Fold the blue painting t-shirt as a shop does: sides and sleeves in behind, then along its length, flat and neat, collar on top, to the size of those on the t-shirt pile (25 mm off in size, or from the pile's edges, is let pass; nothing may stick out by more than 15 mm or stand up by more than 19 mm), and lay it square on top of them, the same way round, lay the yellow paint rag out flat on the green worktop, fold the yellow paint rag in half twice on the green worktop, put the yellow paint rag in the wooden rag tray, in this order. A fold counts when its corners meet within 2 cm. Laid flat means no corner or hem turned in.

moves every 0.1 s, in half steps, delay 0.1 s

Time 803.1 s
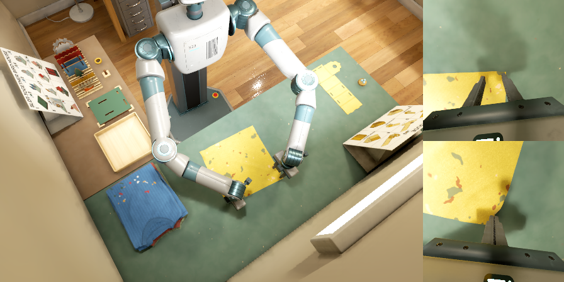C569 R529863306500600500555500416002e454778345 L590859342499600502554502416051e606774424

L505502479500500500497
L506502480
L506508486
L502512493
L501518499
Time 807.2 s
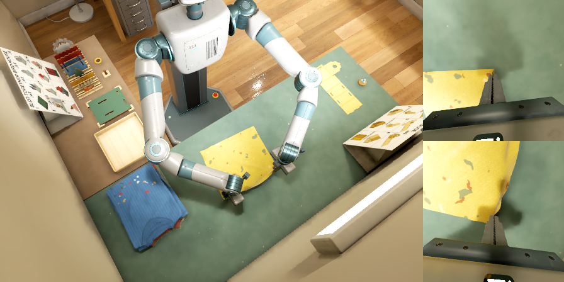C569 R525854312501600499554499416002e446774343 L586855348501600499554499416002e611771428

R474450546497502497500 L480454543496500498500
R474448551 L477454546496502498500
R473448553497502497500 L476456547496502498500
R471450554497502497500 L477456549496502498500
R471454554496502498500e459474497 L478456550496502496500
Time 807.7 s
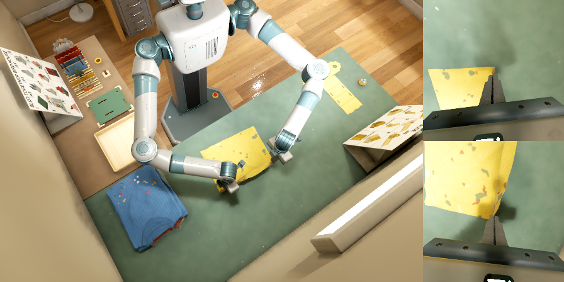C569 R520844322503600496553495415002e434769342 L582845357503600496553495415002e619766435

R473458556494502497500 L477460552496502496500
R474464554494502497500 L477462549494502497500
R473470550496502496500 L477470546494502497500e518478519
R473476547496500496500e466492502 L479476545494502497500
R473484544496500498500 L479484545494502497500e514488517
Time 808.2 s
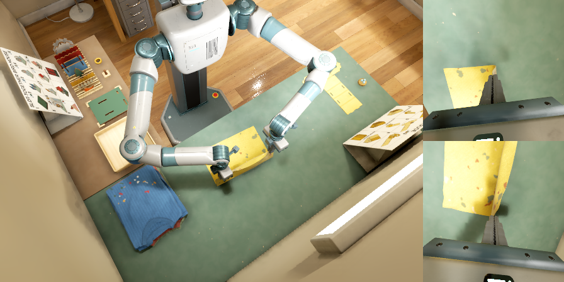C569 R514837333506599491551490415002e425766342 L577838367506599491551489415002e624760440

R474486543494500497500 L479486545494500497500
R474496546494502497500 L479496547494500497500
R474500549493502496500 L480500546493502496500
R473504550493502496500 L479506545493502496500
R471510551493502496500 L477510546493502496500
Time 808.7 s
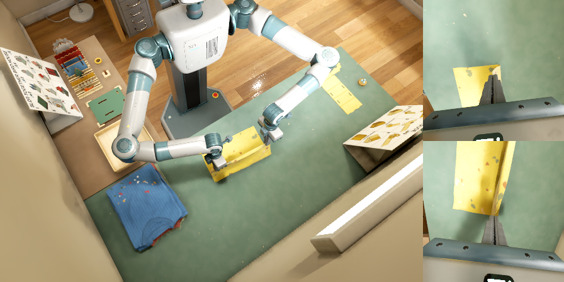C569 R508836344509599486550483415002e418765343 L572837377509599485550483415002e627760445

R471516551493502496500 L477516546493502496500
R473522550492502497500 L479522547492502494500
R474526549490502495500 L480528549492502494500
R477530546490502495500 L481532547492502494500
R479532542493502496500 L484532542493502496500
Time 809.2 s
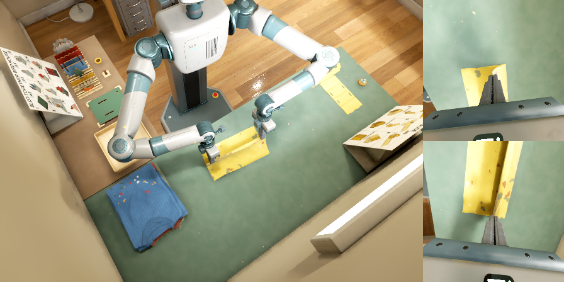C569 R503840353512597480548476416002e414769344 L568842386512597480548477416002e628764447

R480536538494502497500 L485532536493500496500
R480536535494500497500 L486534532494500497500
R482536530494500497500 L486534529494500497500
R482534528493500498500 L489530527494502497500e499522501
R485532528493502498500e500524503 L489528527494502497500
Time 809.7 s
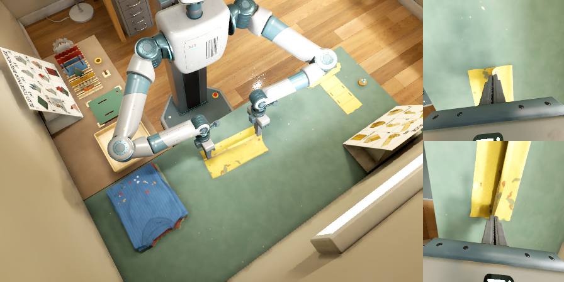C569 R500848360515596476547471417002e411776346 L564849392514596475547472417002e629770449

R485530525 L491526522
R488526522496502498500 L492524521497500497500
R488526519 L494524517497500497500
R488524517497500500500 L495522515497500497500
R490524515497500500500 L495520515497500497500
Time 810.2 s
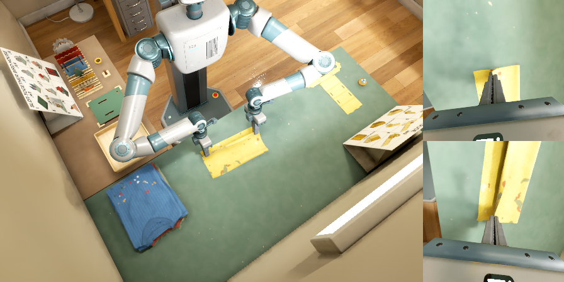C569 R497854365516595473546468417002e411780347 L563855396515595472546469417002e628774449

R490524515496500498500 L495520515497500497500
R491524514 L497520517497500497500
R490522512496502498500 L495520515497500497500
hold
L500506506499500499500
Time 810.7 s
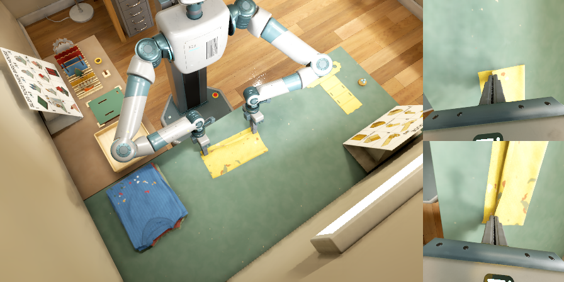C569 R496859368518594471545466417002e410785348 L561859399516594470545466418002e627779449

hold
R497500500
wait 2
R499500501 L504500504
R503500503 L507500507
L508498506
R503500503500500503515 L508498506501500499515
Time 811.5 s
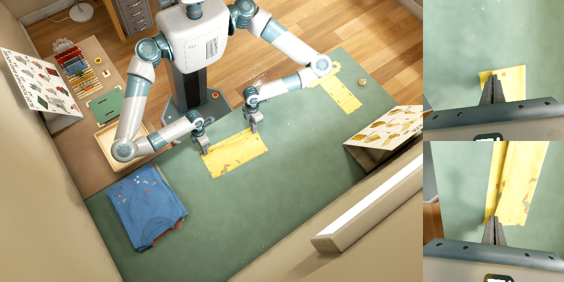C569 R496860368518594471545466418002e411785348 L562860399516594470545466418002e628779450

R498500504505500506506 L505498506507500502506
R498498507511500509496 L500498508511500506495
R497498508515500510500 L497498508517500509500
R497498508517500509508 L497498508518500511506
R495498510517500509500 L497498508518500511500
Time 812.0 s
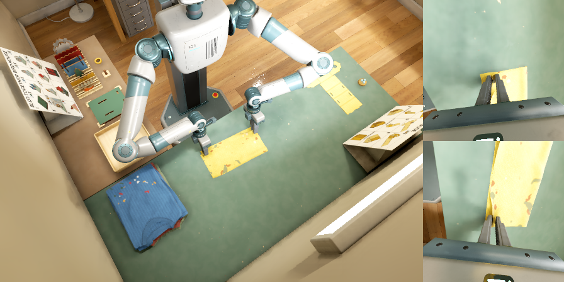C569 R496860369513596477547474416018e412784347 L562860401513596477546473416019e629777451

R495498510517500509506 L495498510517500509506
R495498510518500511500 L495498510517500509500
R497498511518500511500 L494496511517500509500e500488497
R494496514515500508500 L494496514514500509500
R491496519 L491496519
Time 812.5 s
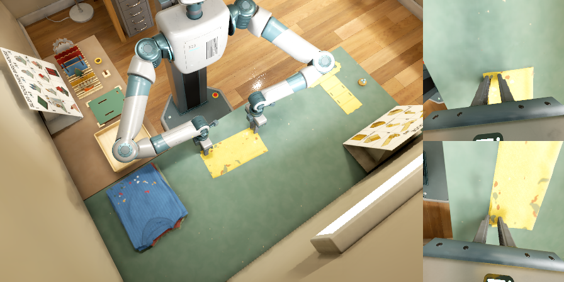C569 R495860371505599491548489413024e413781346 L561859403506599490548489413025e629775451

R488496522506500503500 L489498524507500504500
R488496525506500503500 L488498525506500503500
R489496524506500503500 L489498524506500503500
R489498524506500503500 L489498524506500503500
R488498525 L488498522506500503500
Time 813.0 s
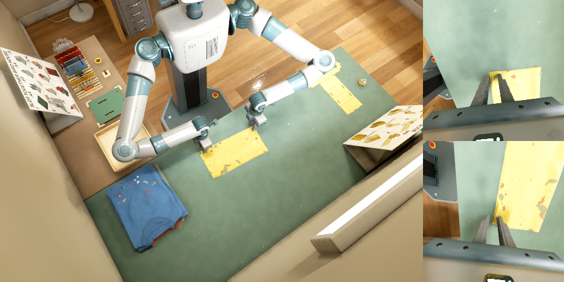C569 R493859375503600495548494413024e413781347 L559859407503600494548493413025e629775452

R488494522506500503500 L488494522
R489478518506506503500 L489480518504506502500
R494462511506512503500 L494462514506512503500
R496448507506516503500 L497450508506516503500e504458496
R498444504506518503505 L497444506506518503505
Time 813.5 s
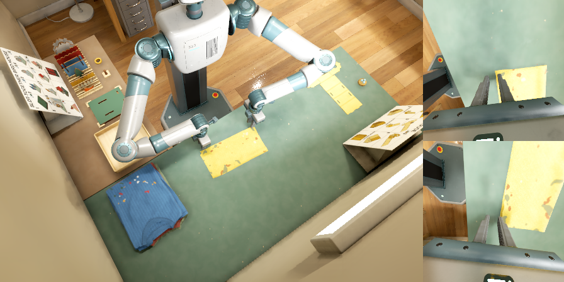C569 R491855379501600498545498411024e413779346 L557855410501600498545498410025e630772452

R502452496504526502500 L503446500504524502500
R503462486501536501505 L507448493503532500505
R504470477500544500500e499480496 L513452488501538501500
R507472475500546500505 L516452485500540500505
R507472475500546500500 L515454486500540500500
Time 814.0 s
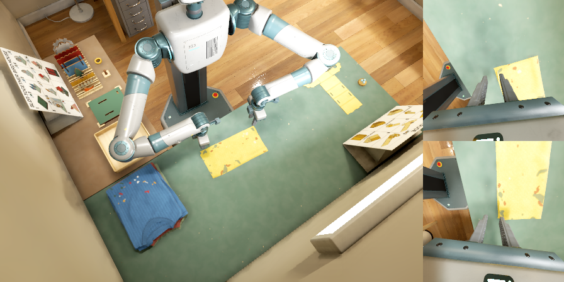C569 R491847376500600500522500402040e412774345 L559845409500600500524500403040e631763452

R508470476500546500506 L513454488500540500505
R507470475500546500500 L513454488500540500500e503462503
R507470475500546500505 L515454489500540500505
R507470475500546500500 L515452486500540500500
R505472476500546500500 L515456486500542500500
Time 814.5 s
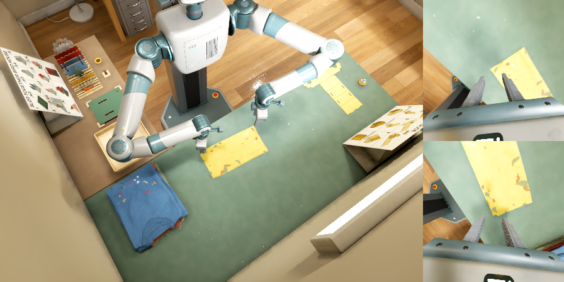C569 R493840370501600500487501401050e412771345 L562835406500600500494500400050e632755453

R506478478500546500500 L516460485500542500500
R508484482500546500500 L519468485500542500500
R508488485499544501500 L520472487500542500500
R508490485499544501500 L522474488500544500500
R508488485500544500500 L522474488499544499500
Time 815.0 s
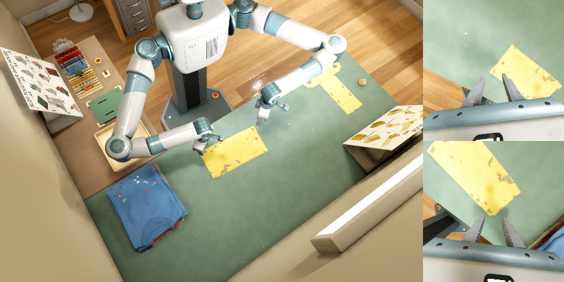C569 R494837366500600500455500411050e412770344 L566827403500600500463500407050e633751455

R508488485500544500500 L522474488499544499500
R508488485500544500500 L520474487500542500500
R508488482500544500500 L520474487500542500500e501486504
R509490483500544500500 L520474487500542500500
R509490483500544500500 L520474487500544500500
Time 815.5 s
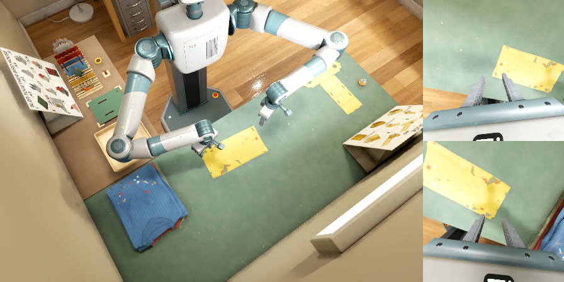C569 R496835362500600500428500431050e413769344 L571822399500600500435500424050e634748456

R510490485500544500500 L520474487500544500500
R509488486500542500500 L520476487499542499500
R506490489499530499500 L513482493499528499500
L506490497
R500498500
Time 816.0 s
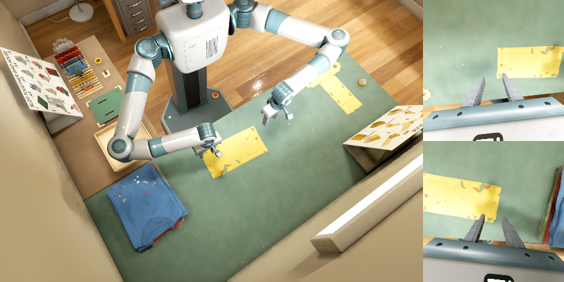C569 R498833358500600501411501454050e414769344 L575818397500600500417500445050e634746457

hold
hold
hold
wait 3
R500510506500500500492 L487526509500504500488
R500522511500500500483 L473554515500506500475
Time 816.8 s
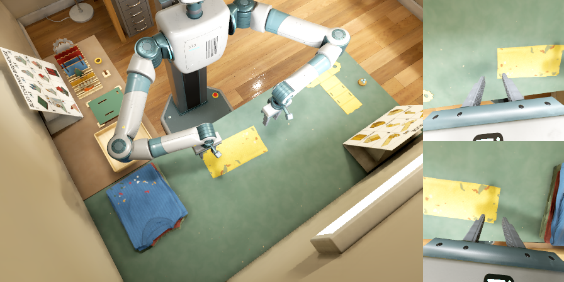C569 R498833358501600500411501455043e414769344 L574818397500600500416500446048e634747457

R500532514 L464578517500508500500e491542478
R498534513500500500492 L461584514500508500488
R498532513 L463584516500510500500
R498532513500500500492e507514502 L461584517500510500487
R498532515 L461584520500510500500
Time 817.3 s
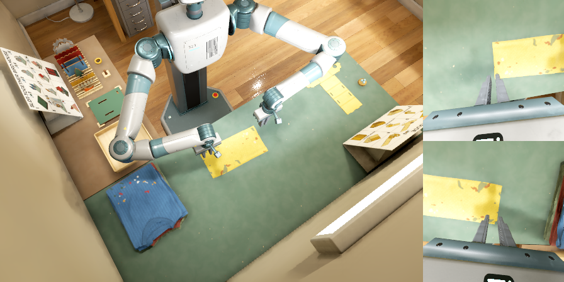C569 R498841361501600500411501455017e414774345 L566836400500600500413500451000e632757452

R497532514500500500492 L463584518500508500500
R497532514 L468576516
R497532514500500500492 L473568512
R500530514 L478560509e488538487
R500530514 L483556508
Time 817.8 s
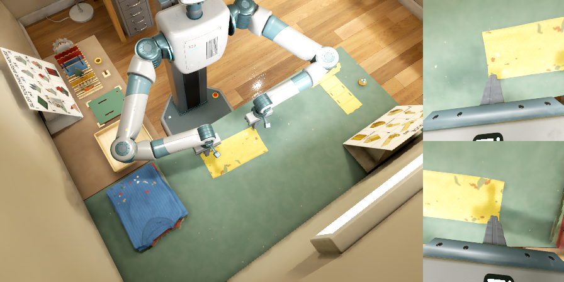C569 R497848363500600500411500455000e415777345 L560852403500600501411501455000e629768448

R498524510 L488546505
R498520504 L494536505
R498516504 L497530506
R498516504 L498524504
R498514504 L498516504
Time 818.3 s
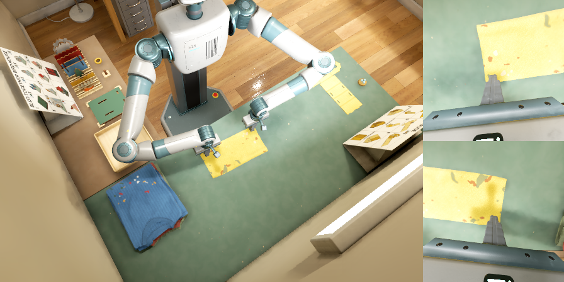C569 R497853365500600500411500455000e415780346 L558861403500600500411501454000e627773448

R498514504 L499508501
R498514504 L500502503
R497514506 L503500506
R497514503 L505498509
R497514503 L507498510
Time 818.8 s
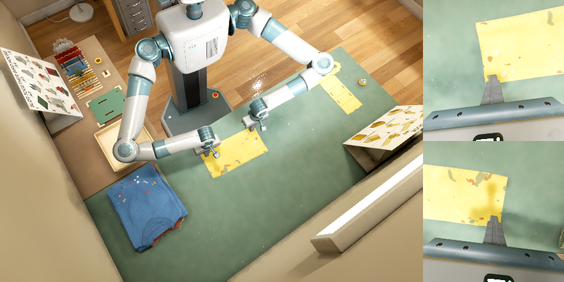C569 R497856365500600500411500455000e414782346 L559862404500600500411500454000e628774448

R497516503 L507498510
R497516503 L505498509
R498516504 L505498509
R497514506 L505498509
R494510511
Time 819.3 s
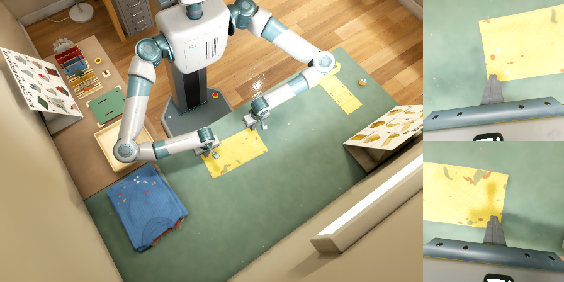C569 R496860366500600500411500455000e414785347 L560862406500600500411500454000e629774450

R490506515 L501496504
R487502518 L500486503
R487500518 L500474503
R487500518 L501466501
R488500517 L501462501500500500514
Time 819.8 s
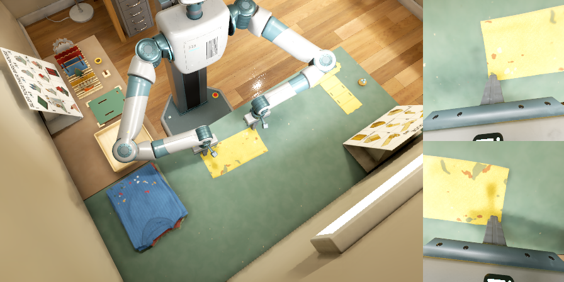C569 R494861369500600500411500455000e412786348 L560858406500600500411500454000e629772450

R491502514 L510448496500498500508
R494504508 L520432489
R494506505 L529420487500496500500
R494506505e500498500 L530418485500494500514e514442515
L532418484500494500500
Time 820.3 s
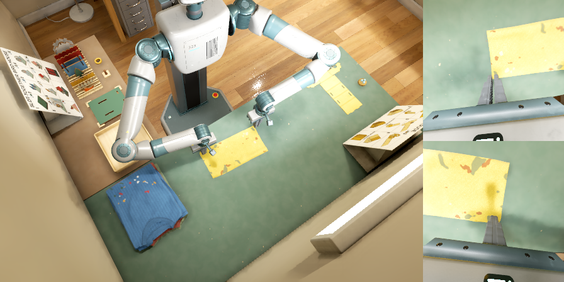C569 R493862370500600500411500455000e411786348 L564845404500600500412500453011e632763453

L532420484500494500519
L527424483500494500500
R500496503 L525428482500494500510
R500486503 L523432484500494500500
R501472501 L522432485500494500510
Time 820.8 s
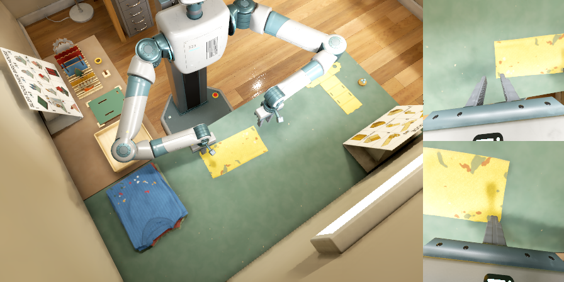C569 R492862371500600500411500455000e411786348 L571829400500600500414500449040e634753456

R501460501 L522432485500494500500
R501456499500500500514 L520434487500494500500
R503452492500500500513 L513454491
R506450480500500500513 L507476496
R509448475
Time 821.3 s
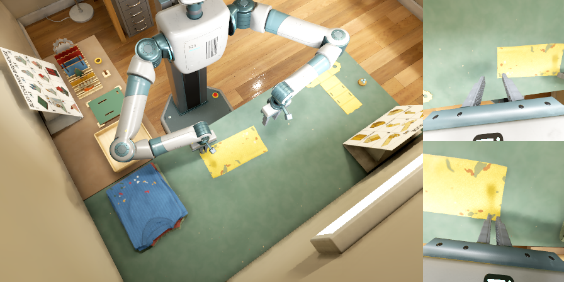C569 R493853369501600500411501455026e411781347 L574818397500600500416500446050e634747457

R512448472500500500512
R512448472
R512450475500500500512
R512450475
R512452478
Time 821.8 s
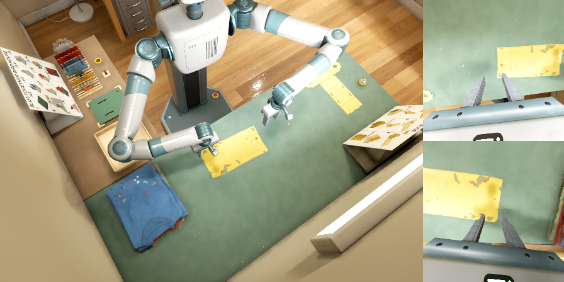C569 R496841362501600501411501455050e412775345 L574818397500600500416500446050e634747457

R508464485
hold
hold
hold
hold
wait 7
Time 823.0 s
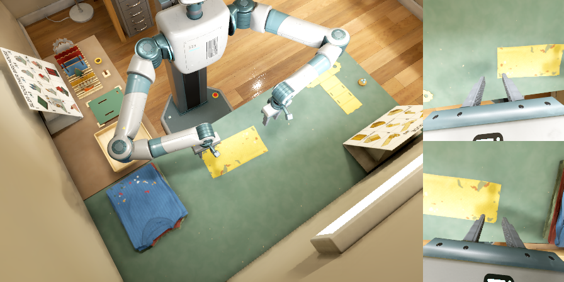C569 R497838361501600500411501455050e413772345 L574818397500600500416500446050e634747457

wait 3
R504518499
R507538496e504516502
R510554493500500497500
R512558492502498496500
R513558493
R512558495502500496500
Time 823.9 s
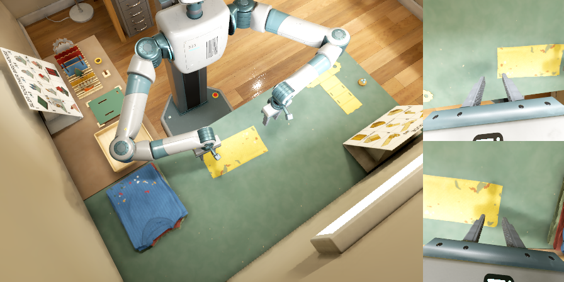C569 R499847359502600501411502454050e414777346 L575818397500600500416500446050e634746457

R509552497
R504546499
R503538500
R500536503
R500530503
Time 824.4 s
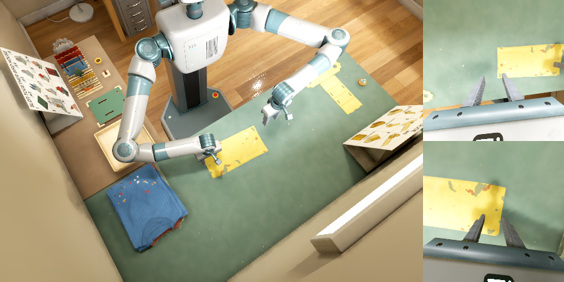C569 R500858358503600502411504455050e414783347 L574818397500600500416500446050e634746457

R499524501
R497518500
R496514501
hold
R499504501500500500495
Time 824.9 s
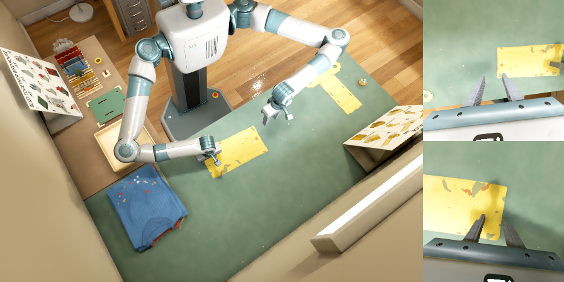C569 R500863358503600502411504455050e414785347 L574818397500600500416500446050e634746457

R500502503
R504502504501500499490 L499498501
hold
R508502506500498497496
R510502507
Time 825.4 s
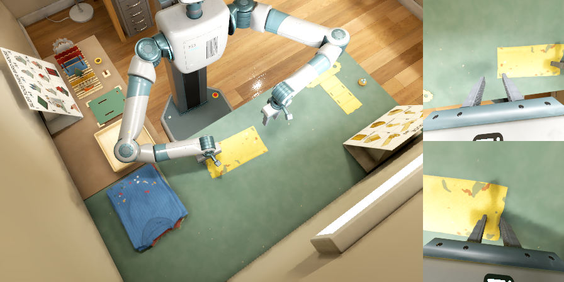C569 R500863358503600502411504455036e414786347 L574818397500600500416500446050e634746457

R510500507500498497494
R510500507501500499500
R507500507501500499495
R507502507
R505502506500500497495
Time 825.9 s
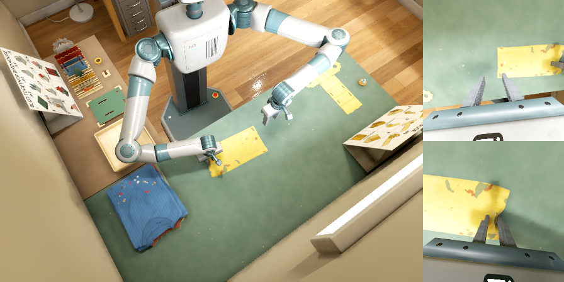C569 R502863359504600502411504454025e416786347 L574818397500600500416500446050e634746457

R505502506
R505502506501500499495
R505502506
R505504506500500500495
R505502506
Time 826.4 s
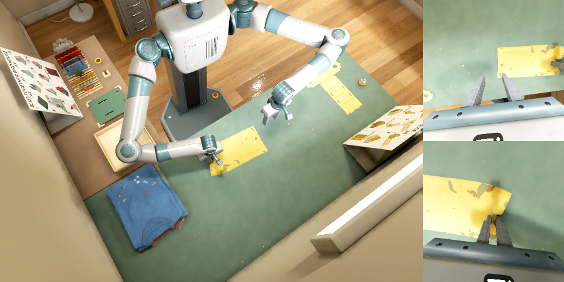C569 R503863360505600503411505454011e416786347 L574818397500600500416500446050e634746457

R505502506500500500497
R505504506501500499500
R505504506
R505504506
R505504506
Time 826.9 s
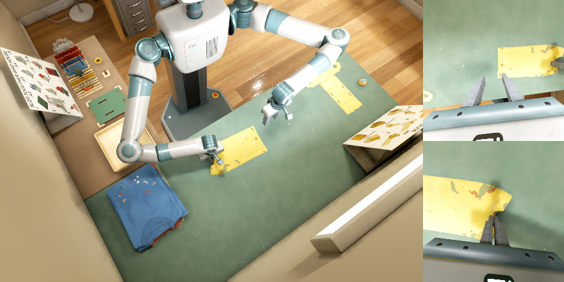C569 R504863360505600503411506454006e417787347 L574818397500600500416500446050e634746457

R504504504
hold
hold
hold
R503496503e504494496 L518502511499502501500
R504488504 L536504521497504503500
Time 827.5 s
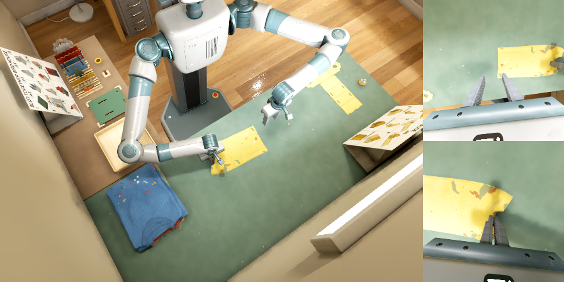C569 R505863361505600503411506454006e418786347 L574818397500600500416500446050e634747458

R507480504500500500495 L551506532498506504500e529508560
R510472507 L555504536497506506500
R514468509 L555504536498506504500
R518466513499500501500 L554506534498506504500
R525462515 L554504532498506504500
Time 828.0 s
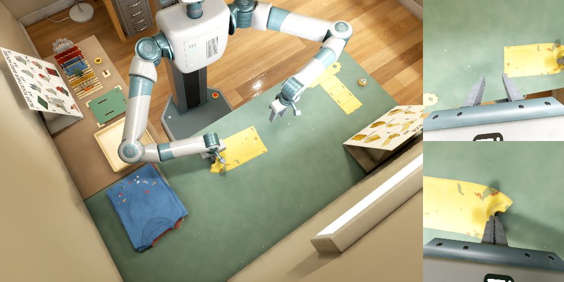C569 R507858362505600503411506454003e420783346 L585819403497600498414496449050e641749472

R529458517498500504500 L555502533497506506500
R533458518497500506500 L557502535497504506500
R536458521497500506500 L555504536497504506500
R539456524497500506500 L554504534497506503500
R540456528498500507500 L553502533497506503500
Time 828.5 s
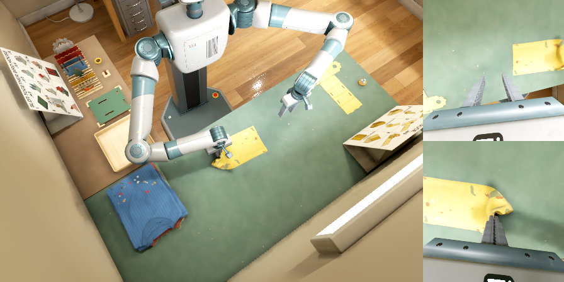C569 R514850365502600501411502454003e431780344 L598820410492600497412491453050e645751488

R542458527497500508500 L553502533497506503500
R543460526494500508500 L553502533497506506500
R543464526494500508500 L553502533497506506500
R543466526496500507500 L551502534497506506500
R542472524497500508500 L550504536498506504500
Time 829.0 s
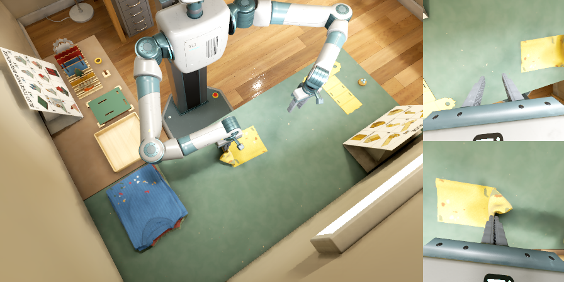C569 R523841371496600498411496454003e447775344 L610821417488599495410487457050e646753502

R540476525496500507500 L550504536498506504500
R540482523496500507500 L551504534498504504500
R537488523496500507500e569484512 L551502532497504503500
R537492523496500507500 L536500524497504503500e496496531
R537496523494500508500 L518500513499502501500
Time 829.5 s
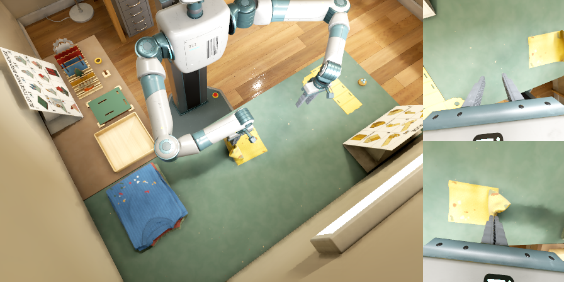C569 R533837376490599495412489455003e462772346 L621822424485599493409483461050e646755513

R540500523495500510500e570478519
R542506521495500510500e573468522
R543512523494500508500
R543518523494500508500
R540522523494500508500
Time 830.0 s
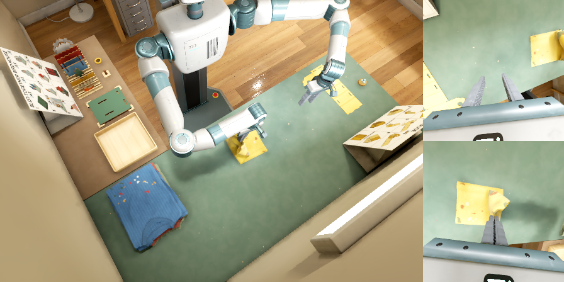C569 R542839380483598492413481455003e478768351 L623823425484598493409483462050e646754513

R537526523494500508500
R533526521496500507500
R529526519497500506500
R523524516497500506500
R521524513497500506500
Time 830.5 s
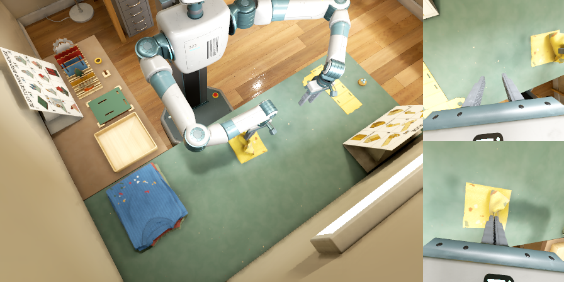C569 R550844385477597489414475456003e489771358 L623823425484598493409483462050e646754513

R519524512496500504500e537508525
R519522512496500504500
R514514509
hold
R499500501
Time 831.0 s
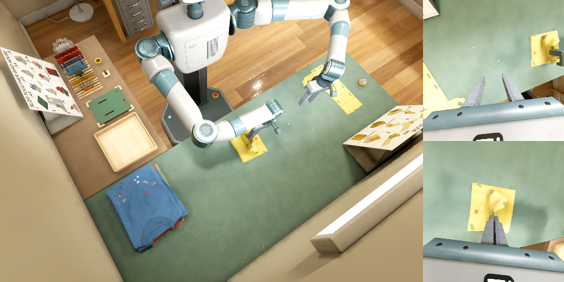C569 R555849387474596486415470457003e495772362 L623823425484598493409483462050e646754513

hold
hold
hold
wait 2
R497498500 L496498498
hold
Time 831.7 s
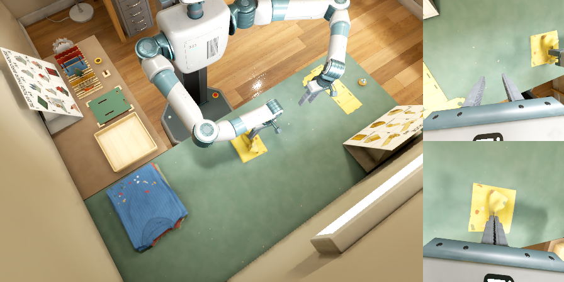C569 R554849387474596486415471457003e495773362 L623823425484598493409483462050e646754513

hold
hold
R496498501
hold
hold
R504508504500500503500
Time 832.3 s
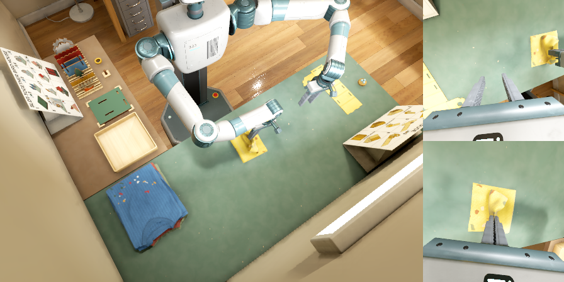C569 R554849387474596486415471457003e495773362 L622823424484598493409483462050e646754513

R512518508
R517526509498500504500
R517528509497500503500
R512524508497498503500
R508518506
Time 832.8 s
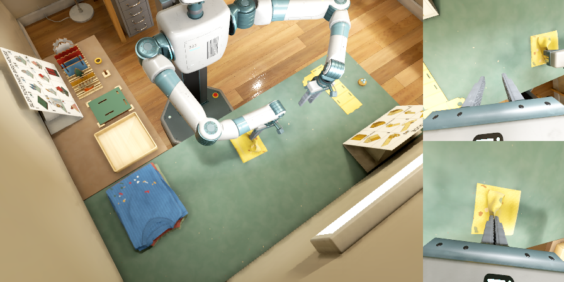C569 R558854389471595486416468457003e499776366 L622823424484598493409483462050e646754513

R504514504499500501500
R503514506499500501500
R503514506
R503512506499500501500
R501508504
